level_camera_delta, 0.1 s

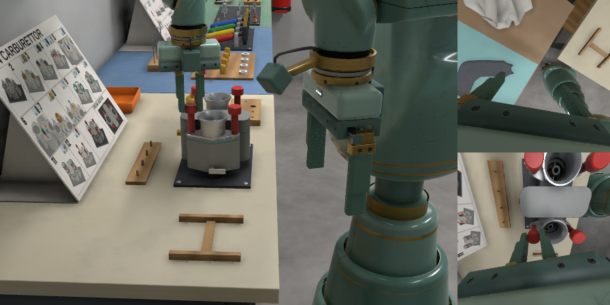R -75 375 1081, 0 100 0, 99 0 17, 23. L 120 307 620, 0 100 0, -22 0 98, 110. Base. Camera 529, 0 40 92, 100 1 0

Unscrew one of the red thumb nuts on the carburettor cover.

R500496500500449500489 L500500499500500500500
